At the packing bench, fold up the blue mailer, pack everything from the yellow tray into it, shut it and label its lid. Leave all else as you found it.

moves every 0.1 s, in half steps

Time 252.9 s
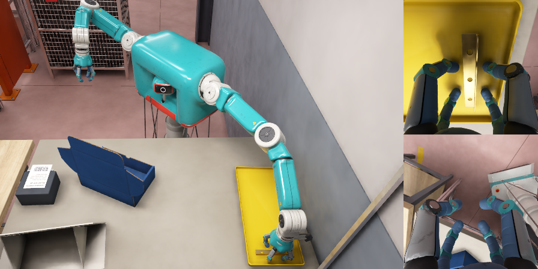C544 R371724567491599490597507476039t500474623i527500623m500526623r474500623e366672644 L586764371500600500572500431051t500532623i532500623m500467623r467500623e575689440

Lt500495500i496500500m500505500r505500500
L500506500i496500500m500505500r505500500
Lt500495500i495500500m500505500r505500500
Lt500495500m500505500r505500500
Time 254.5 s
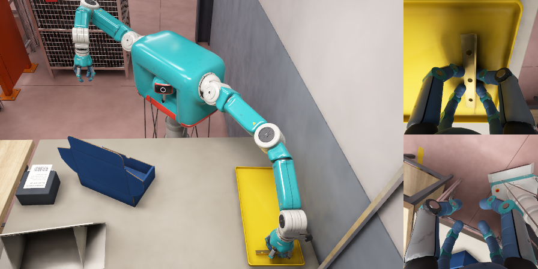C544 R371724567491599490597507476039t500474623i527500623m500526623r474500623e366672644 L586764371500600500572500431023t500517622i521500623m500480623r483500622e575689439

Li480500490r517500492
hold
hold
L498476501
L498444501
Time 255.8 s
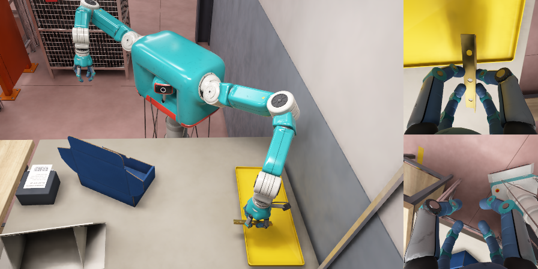C544 R371724566490599490597507476039t500474623i527500623m500526623r474500623e366672644 L561739387501600500567499425023t500516622i521500623m500480623r483500622e583664452

L411492557501508502500i480498489m501522488r515498493
L411492557500508500500i480498489m501521488r515498493
L411490557500508500500t500490496i480498489m502522488r515498493
L410490556501508502500i480498489m502522488r515498493
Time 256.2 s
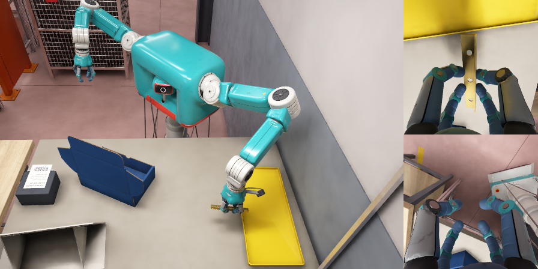C544 R371724566490599490597507476039t500474623i527500623m500526623r474500623e366672644 L541737400501600500562499422023t500517622i521500623m500480623r483500622e583661454

L412492555501508502500i480498489m502522488r515498493
L412492555500508500500i480498488m502522488r515498493
L408492552500508500500i480498488m502521488r515498493
L406494549502508499500i480498488m502521488r515498493
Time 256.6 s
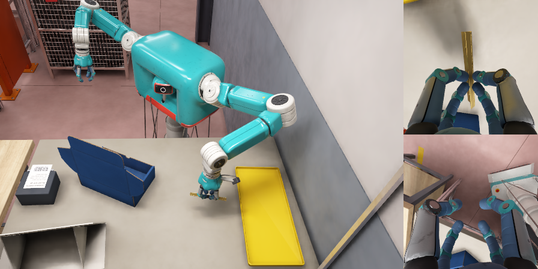C544 R371724566490599490597507476039t500474623i527500623m500526623r474500623e366672644 L520736412500600500557499418003t500510619i508500616m500493617r491500618e581665450

L405496547502508499500t500491496i489500495m500513493r514500493
L405496544500508500500i495500500m500507498r509500496e455550448
L406496542501508502500t500505505i510500508m500492507r494500506e443546448
L439496527t500503504i507500507m500494506r496500505
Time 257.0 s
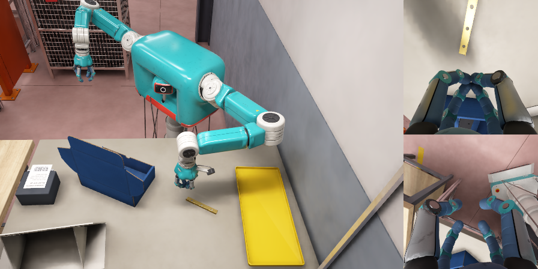C544 R371724566490599490597507476039t500474623i527500623m500526623r474500623e366672644 L500736421500600500552500415006t500510621i511500620m500491621r491500621e571676439

L482498508500502500500t500501503i504500505m500497504r498500504
Lt500497501i498500502m500502502r503500501
L503498501t500495500i495500500m500504500r505500500
Lt500495500i494500500m500505500r506500500
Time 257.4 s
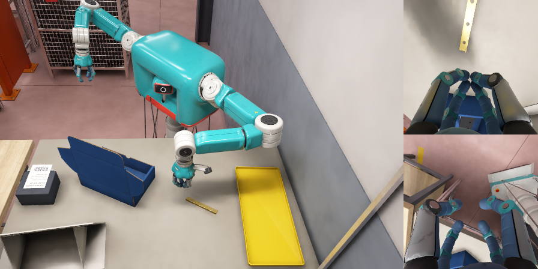C544 R371724566491599490597507476039t500474623i527500623m500526623r474500623e366672644 L499736421500600500552500415003t500508623i511500624m500491623r491500624e570677437

Lt500498500i498500500m500502500r502500500
L512510497500504500500t500511500i509500500m500490500r489500499
L531526493500510500500t500512499m500489499
L542536492500514500500
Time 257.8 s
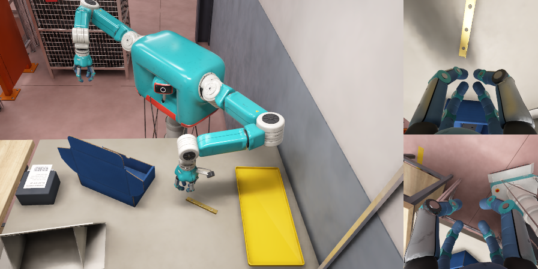C544 R371724566491599490597507476039t500474623i527500623m500526623r474500623e366672644 L504740420501600500548500412019t500517623i516500623m500484623r484500623e572676439

L545540490500514500500
L544540488500514500500
L544540488501516502500
L542540489499514503500
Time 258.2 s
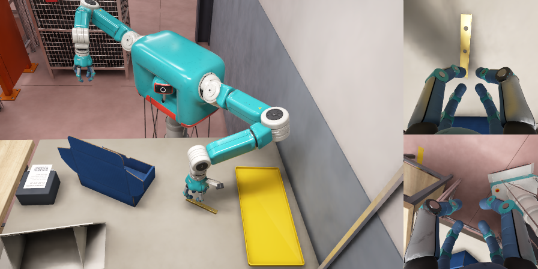C544 R371724566491599490597507476039t500474623i527500623m500526623r474500623e366672644 L513749417500600501537501407025t500519623i519500624m500481623r481500623e577674443

L541536490498512501500
L529524494499510498500
hold
L500498500500500500500
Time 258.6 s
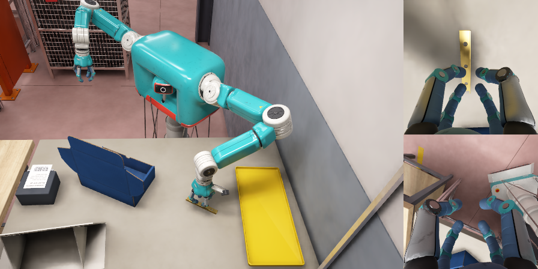C544 R371724566491599490597507476039t500474623i527500623m500526623r474500623e366672644 L518754416500600500532500405025t500519623i519500624m500481623r481500623e579673445

hold
L500498500
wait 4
L500518500
L500536500
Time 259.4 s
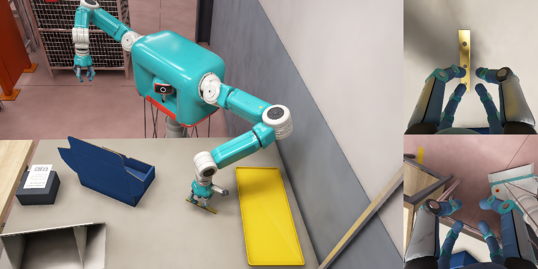C544 R371724566491599490597507476039t500474623i527500623m500526623r474500623e366672644 L518755416500600500532500405025t500519623i519500624m500481623r481500623e578674444

L500542500
L500536500
L501520502
L501504502
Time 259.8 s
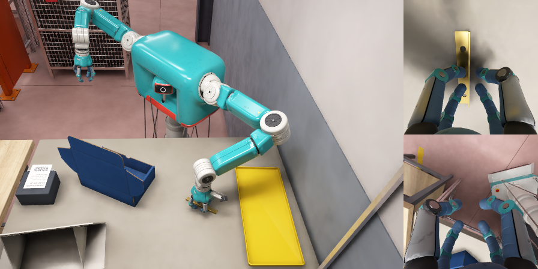C544 R371724566491599490597507476039t500474623i527500623m500526623r474500623e366672644 L518763416500600500532500405025t500519623i519500624m500481623r481500623e577678443

hold
hold
hold
hold
L500496500
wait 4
L503500501
L503504501
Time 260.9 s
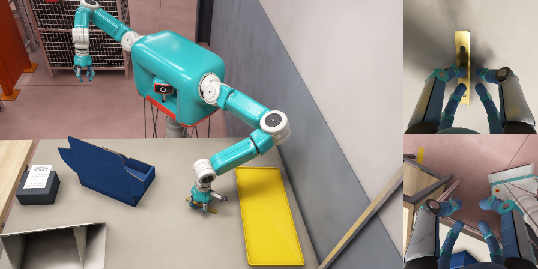C544 R371724566491599490597507476039t500474623i527500623m500526623r474500623e366672644 L518763416500600500532500405025t500519623i519500624m500481623r481500623e577678443

L500504500
L500504500
L500504500
L500498500
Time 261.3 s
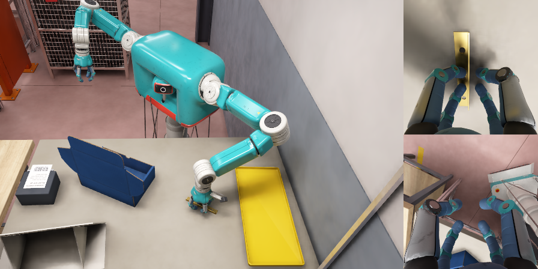C544 R371724566491599490597507476039t500474623i527500623m500526623r474500623e366672644 L518764416500600500532500405025t500519623i519500623m500481623r481500623e577679442

hold
L501498502
hold
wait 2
Lt500499500i498500500m500501500r501500500
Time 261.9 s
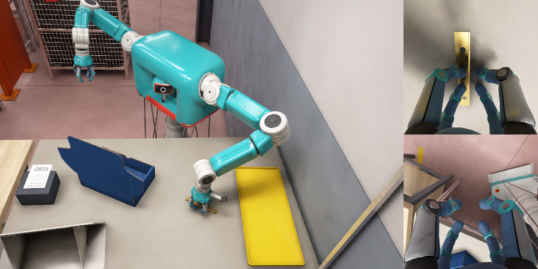C544 R371724566491599490597507476039t500474623i527500623m500526623r474500623e366672644 L518764416500600500532500405025t500519623i519500623m500481623r481500623e577679442

Lt500496500i495500500m500505500r505500500
Li494500500
Lt500496500i494500500m500505500r505500500
Lt500496500i494500500m500505500r505500500
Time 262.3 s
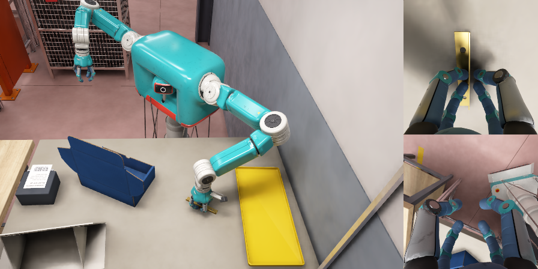C544 R371724566491599490597507476039t500474623i527500623m500526623r474500623e366672644 L518764416500600500532500405016t500515623i513500624m500485623r486500623e577679442

Lt500496500i494500500m500505500r505500500
L500498500t500496500i499500500m500505500r505500500
Lt500496501m500505500r506500500
Lt500496501m500505500r506500500
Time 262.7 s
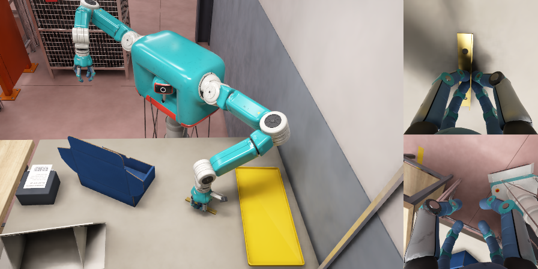C544 R371724566491599490597507476039t500474623i527500623m500526623r474500623e366672644 L518764416500600500532500405006t500510624i511500624m500490624r491500624e577679442

Lt500495500m500501500r506500500
Lt500497498i496500498m500504498r505500497
Lt500492494i487500493m500513492r513500491
Lt500487491i480500488m500522486r520500485
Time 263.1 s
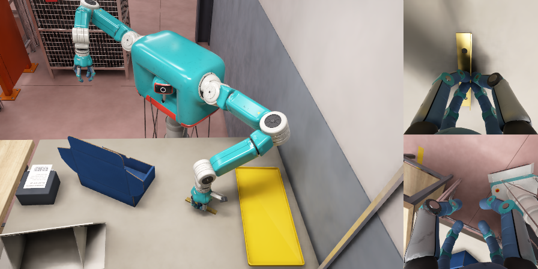C544 R371724566491599490597507476039t500474623i527500623m500526623r474500623e366672644 L518764416500600500532500405002t500508623i508500622m500492623r493500623e577679442

Lt500485490i479500486m500524483r523500483
Li480500487m500522484r522500484
Li481500488m500521486
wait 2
L501482502
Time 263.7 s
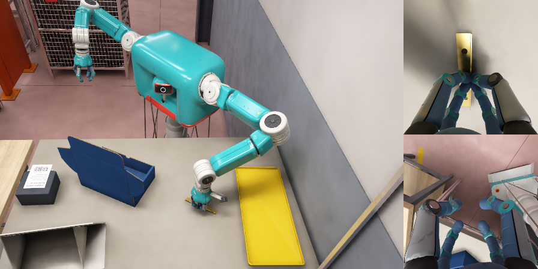C544 R371724566491599490597507476039t500474623i527500623m500526623r474500623e366672644 L518764416500600500532500405001t500507622i507500622m500493622r493500623e577679442

L501468502
L500462500
L500466500
L501478502
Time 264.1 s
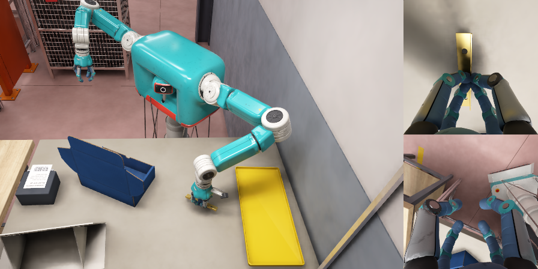C544 R371724566491599490597507476039t500474623i527500623m500526623r474500623e366672644 L518757416500600500533500405001t500507622i507500622m500493623r493500623e578675444

hold
L500496500t500487492m499521486
Lm499521486
L500494500m499521486
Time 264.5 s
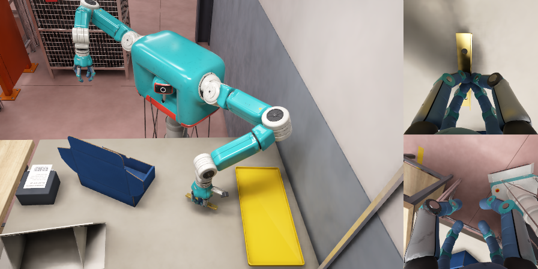C544 R371724566491599490597507476039t500474623i527500623m500526623r474500623e366672644 L518757416500600500532500405001t500507622i507500622m500493623r493500623e578674444

L495470503m499521486
L487446505m499521485
L480432509m498521485
L472432512m498521485
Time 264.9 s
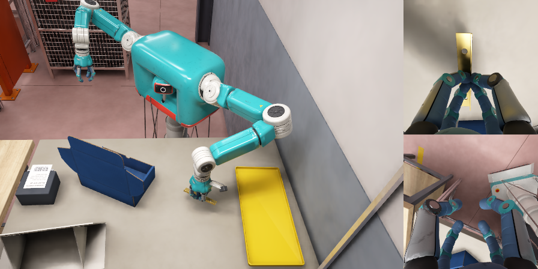C544 R371724566491599490597507476039t500474623i527500623m500526623r474500623e366672644 L515747417500600500532500405001t500507622i507500622m500493622r493500623e578671445

L455446518i482499488m498521485
L437462523t499487492i482499488m498521485
L428476524t499487492i482499488m498521485r522499484
L423488527t499487492i482499488m498521485r522499484
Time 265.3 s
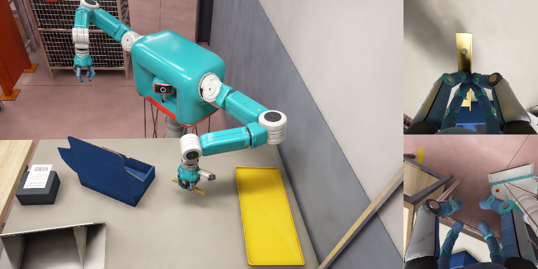C544 R371724566490599490597507476039t500474623i527500623m500526623r474500623e366672644 L502738421500600500533500405001t500507622i507500622m500493622r493500623e572677439

L420494529500498500500t499487492i482499488m498521485r522499484
L420494529t499487492i482499488m498521485r522499484
L419496527t499487492i482499488m498521485r522499484
L419496527t499487492i482499488m498521485r522499484
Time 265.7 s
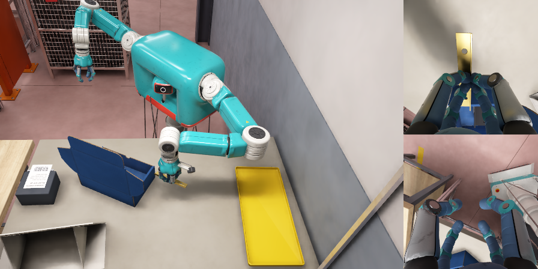C544 R371724566490599490597507476039t500474623i527500623m500526623r474500623e366672644 L484738427500600500534500406001t500507622i507500622m500493622r493500623e557687430

L421496528500498500500t499487492i482499488m497521485r522499484e416522475
L422496525t499487492i482499488m497521485r522499484
L424498524t499487492i482499488m497521485r522499484
L425498523t499487492i482499488m497521485r522499484
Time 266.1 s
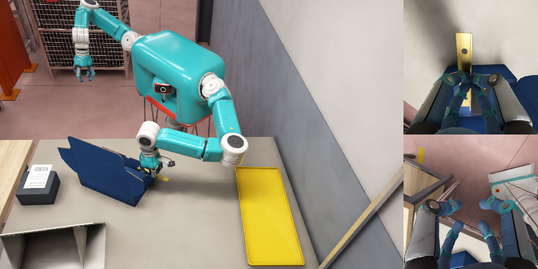C544 R371724566490599490597507476039t500474623i527500623m500526623r474500623e366672644 L467738433500600500535500406001t500507622i507500622m500493622r493500623e538692426

L429498521498498501500t499487492i482499488m497521485r522499484
L428498519t499487492i482499488m497521485r522499484
L430498518t499487492i482499488m497521485r522499484
L430500518t499487492i482499488m497521485r522499484
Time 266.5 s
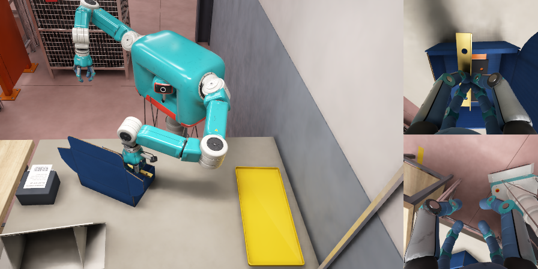C544 R371724566490599490597507476039t500474623i527500623m500526623r474500623e366672644 L451738437500600500535500406001t500507622i507500622m500493622r493500623e521694426

L433504516501498502500t499487492i482499488m497522485r522499484
L436512514t499487492i482499488m497522485r522499484
L451526511t499487492i482499488m497522485r522499484
L469538507t499487492i482499488m497522485r522499484
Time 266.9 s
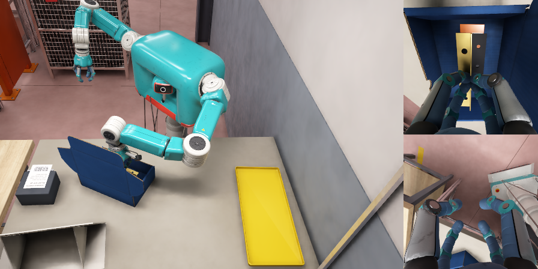C544 R371724566491599490597507476039t500474623i527500623m500526623r474500623e366672644 L437742440500600500536501407001t500507622i507500622m500493622r493500623e508696428

L485548502t499487492i482499489m497522485r522499484
L495548499t499487492i482499489m497522485r522499484
L500538500t499487492i482499489m496522485r522499484
L502524499t499487492i482499488m496522485r522499484
